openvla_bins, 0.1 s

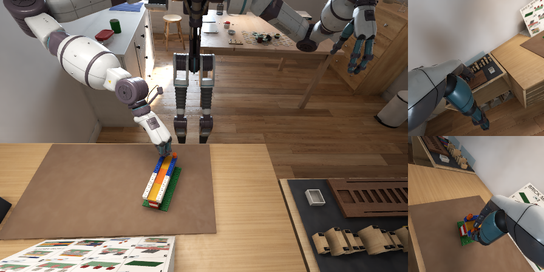R -162 58 774, -5 67 74, 61 61 -51, 1, tips 21 43 153, 24 74 154, 9 55 82. L 531 -293 755, -6 67 74, -6 -75 66, 119, tips 21 13 152, 30 -130 154, 6 -130 154. Base. Camera 748, 6 -67 -74

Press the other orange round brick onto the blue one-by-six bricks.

128 128 128 128 128 128 0 128 128 128 128 128 128 128 128 128 128 128 128 128 128 128 255 128 128 128 128 128 128 128 128 128 128 128 128
